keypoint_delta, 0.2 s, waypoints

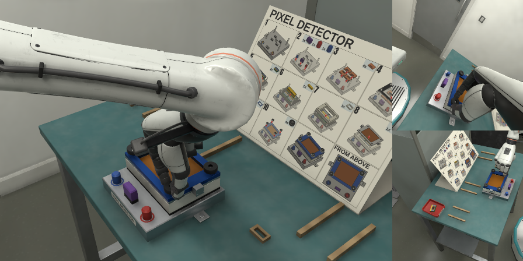R -54 517 549, 0 100 1, -50 0 87, 7, tips 19 47 177, 22 87 179, 10 64 90, -14 61 80, -31 59 73. Base. Camera 611, -1 59 81, 100 2 0

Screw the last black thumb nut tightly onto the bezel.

R500501500503499495497499504t501495500i500505500m500499505r500498503l501498503 B500500500
